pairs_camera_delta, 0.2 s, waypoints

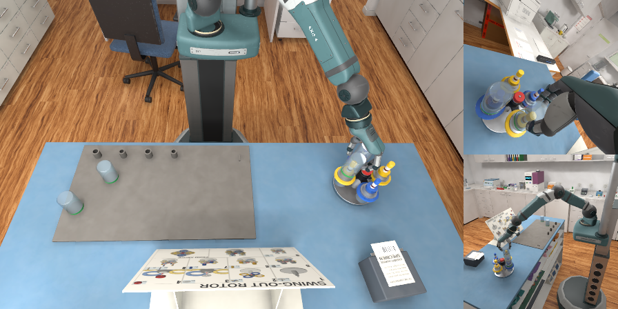R 386 13 835, -4 55 83, 66 64 -39, 42, tips 15 17 124, 21 73 125, 4 74 126. Base. Camera 862, 4 -56 -83

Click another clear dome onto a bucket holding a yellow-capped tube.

position x=+0 y=-1 z=+0 rotation rx=-0.1 ry=+0.1 rz=+0.0 grip=-15 thumb thumb_x=+1 thumb_y=+18 thumb_z=-3 index index_x=-1 index_y=-10 index_z=-2 middle middle_x=+0 middle_y=-8 middle_z=-2 | base forward=+0 left=+0 turn_left=+0.0
